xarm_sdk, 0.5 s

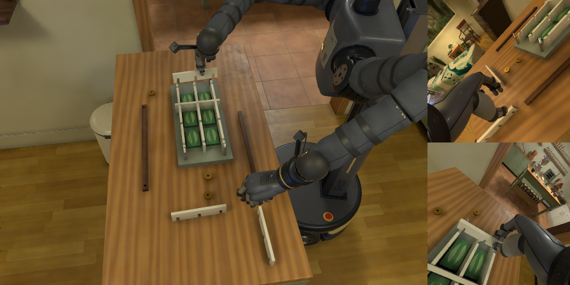R 538 77 125, 0 0 -100, 28 -96 0, 2, tips 15 38 125, 23 55 126, 6 56 125, -10 43 56, -22 42 50. L 311 536 95, 0 1 -100, -100 -4 0, 33, tips 15 -22 125, 23 -71 126, 6 -71 125, -10 -40 66, -21 -39 60. Base. Camera 365 1006 930, 9 -61 -79, -99 -14 0
right.set_servo_cartesian([538.4, 77.0, 125.0, 180.0, 0.1, 16.2])
right.set_gripper_position(21)
right.move_thumb(14.7, 38.4, 124.8)
right.move_index(23.3, 55.4, 126.2)
right.move_middle(5.9, 56.2, 125.2)
right.move_ring(-10.1, 43.5, 55.6)
right.move_little(-22.0, 41.8, 50.4)
left.set_servo_cartesian([311.5, 536.2, 94.8, 180.0, 0.4, -87.8])
left.set_gripper_position(296)
left.move_thumb(14.8, -22.5, 124.7)
left.move_index(23.5, -71.1, 125.8)
left.move_middle(6.5, -70.7, 125.2)
left.move_ring(-10.0, -39.9, 66.2)
left.move_little(-21.1, -38.7, 59.7)
base.move(0.0, 0.0, 0.0)

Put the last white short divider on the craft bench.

right.set_servo_cartesian([557.0, 30.2, 139.8, 180.0, 0.2, 16.1])
right.set_gripper_position(0)
right.move_thumb(17.7, 62.6, 114.7)
right.move_index(21.3, 41.4, 120.9)
right.move_middle(5.4, 46.6, 120.4)
right.move_ring(-10.4, 42.9, 55.8)
right.move_little(-21.6, 41.8, 50.3)
left.set_servo_cartesian([366.6, 431.1, 107.1, 179.8, 0.2, -109.0])
left.move_thumb(15.0, -22.3, 124.7)
left.move_index(23.5, -71.2, 125.8)
left.move_middle(6.4, -70.2, 125.1)
left.move_ring(-10.1, -40.1, 65.3)
left.move_little(-20.8, -38.6, 59.8)
